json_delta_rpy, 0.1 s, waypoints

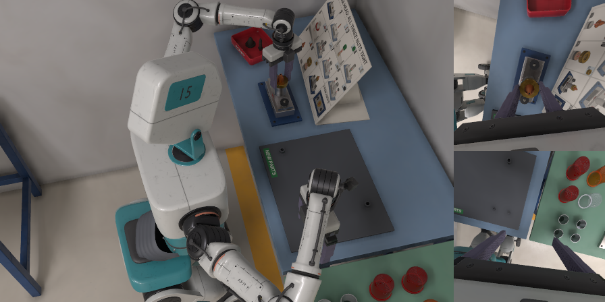R 320 -300 173, 0 0 -100, 0 -100 0, 128. L 475 313 106, 0 0 -100, 96 28 0, 50. Base. Camera -43 -844 1425, 15 57 -81, 95 -32 -4

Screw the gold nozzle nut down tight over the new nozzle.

{"right": {"position": {"x": -1.2, "y": 0.0, "z": -0.1}}, "left": {"position": {"x": -0.1, "y": -0.3, "z": 0.3}, "rotation": {"roll": 0.0, "pitch": 0.0, "yaw": -11.5}, "grip": 0.31}, "base": {"forward": 0.4, "left": 0.0, "turn_left": 0.0}}
